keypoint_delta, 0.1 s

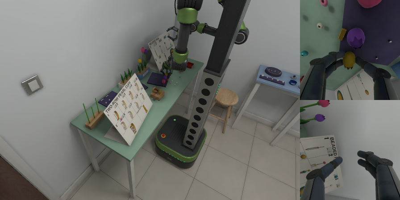R 185 598 1487, -84 18 52, -15 -98 9, 36, tips 0 -27 145, 12 26 147, -12 26 147. L 185 935 1363, 5 95 30, -99 0 16, 23, tips 0 20 144, 12 -20 146, -12 -21 146. Base. Camera 983, 2 68 73, 100 -3 0

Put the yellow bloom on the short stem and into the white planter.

R500500500499495500500504499t500500500i500500500m500500500 L500500500514500498485500503t500494498i500506499m500506498
